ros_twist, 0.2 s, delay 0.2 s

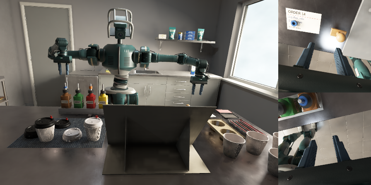R 278 -379 262, 0 0 -100, 1 -100 0, 36. L 359 578 164, 0 -1 -100, 1 -100 1, 44. Base. Camera 1458 79 467, -96 7 -27, 6 100 5

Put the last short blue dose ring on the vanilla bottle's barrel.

right_twist: {linear: {x: 0.000, y: 0.000, z: 0.000}, angular: {x: 0.00, y: 0.00, z: 0.00}}
right_gripper: {position: 0.036}
left_twist: {linear: {x: -0.001, y: 0.179, z: -0.140}, angular: {x: 0.00, y: 0.00, z: 0.00}}
left_gripper: {position: 0.044}
cmd_vel: {linear: {x: 0.000, y: 0.000}, angular: {z: 0.00}}
